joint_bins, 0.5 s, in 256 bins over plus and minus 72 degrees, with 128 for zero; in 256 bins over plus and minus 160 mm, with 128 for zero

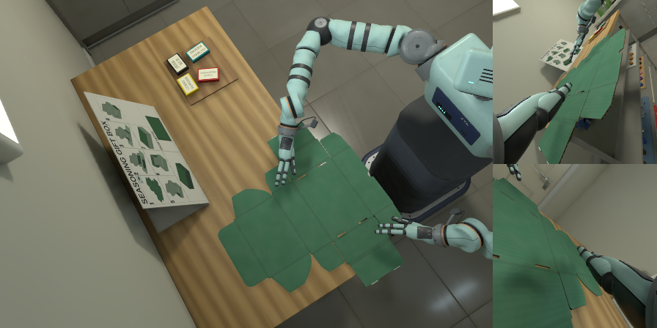R joints 76 70 -58 98 97 -39 10, 631 -169 903, 22 22 -95, 68 66 31, 25, tips 48 87 62, 22 120 81, 4 128 86. L joints 31 85 -15 140 78 -55 45, 449 204 899, 21 -14 -97, -76 61 -25, 25, tips 47 -87 62, 22 -120 81, 3 -128 85. Torso joints 152. Base. Camera 869 200 2190, -10 -33 -94, -86 51 -9

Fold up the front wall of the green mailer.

124 106 151 56 200 72 41 78 127 128 128 128 128 128 128 128 128 163 91 92 125 127 104 127 79 128 128 128 128 128 128 128 128 128 128 128 128 128
